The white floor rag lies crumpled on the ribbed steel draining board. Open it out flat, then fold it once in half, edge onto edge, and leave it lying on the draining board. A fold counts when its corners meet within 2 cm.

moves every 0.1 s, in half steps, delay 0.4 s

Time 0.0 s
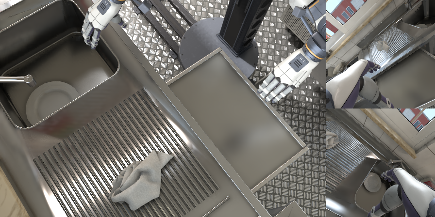C570 R464742398500600500420500440096t515488623i521606624m504606625r487607622l472604602e471709494 L590737358500600500580500560096t515512623i521394624m504394625r487393622l472396602e663751380

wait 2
L499502497502498501500
L497504493503496502500
L498508489505494503500e496508500
L496512483510492504500
L495516478511488505500e489518495
L490520475513486506500
L488524471515484507500e483524494
L483528468516484508500e480526494
L479532466519482507500e474530493
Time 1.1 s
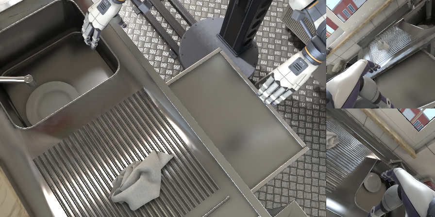C570 R464742398500600500420500440096t515488623i521606624m504606625r487607622l472604602e471709494 L589739356498600505577499564096t515512623i521394624m504394625r487393622l472396602e662752380

L474538462521480508500e472528492
L468542461522478507500e469528490
L463546462523480505500e464530486
L454546464523480505500e457526485
L446552466522480502500e453528484
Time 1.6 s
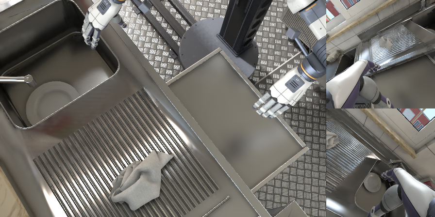C570 R465742398500600500420500440096t515488623i521606624m504606625r487607622l472604602e471709494 L585746349490598518567493574096t515512623i521394624m504394625r487393622l472396602e657758378

L439554466522478500500e447524483
L432554469520480498500e442520482
L424552473519480496500e439516480
L421550479516482494500
L417548481513482491500
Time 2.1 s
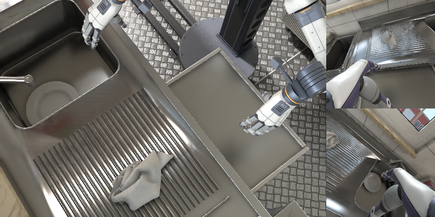C570 R464742398500600500420500440096t515488623i521606624m504606625r487607622l472604602e471709494 L574757340482592535554480582096t515512623i521394624m504394625r487393622l472396602e646765374

L414544483509482489500e430498479
L411538486506482487500e428490478
L415532489501484487500e430484479
L418526488498484485500e431478482
L422518488494484484500e432472483
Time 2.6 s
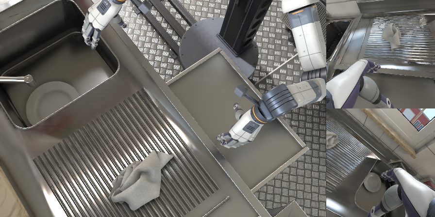C570 R464742398500600500420500440096t515488623i521606624m504606625r487607622l472604602e471709494 L555770334480587545539465585096t515512623i521394624m504394625r487393622l472396602e630767369

L428512487491484485500e436466485
L434506484486484484500e439462488
L440498483484484485500e441458489
L446490480481484485500e446456492
L455486478478484486500e450454492
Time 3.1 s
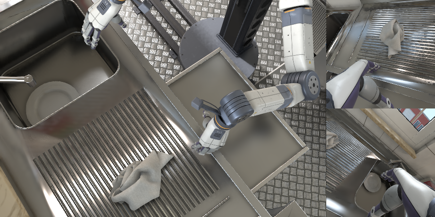C570 R464742398500600500420500440096t515488623i521606624m504606625r487607622l472604602e471709494 L534777331486589542522461589096t515512623i521394624m504394625r487393622l472396602e613761364

L461480475477484488500e457454494
L469476474476484489500e462456497
L475472472477486492500e465458499
L481470474478488493500e471458501
L486474477481488493500
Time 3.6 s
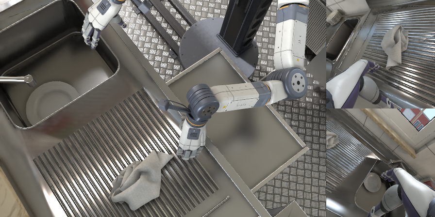C570 R464742398500600500420500440096t515488623i521606624m504606625r487607622l472604602e471710494 L521775326493596527505473596096t515512623i521394624m504394625r487393622l472396602e599750362

L490472479483490494500e478468500
L492476483484492495500
L494478484488494497500e490476501
L496484488489494498500
L500490493
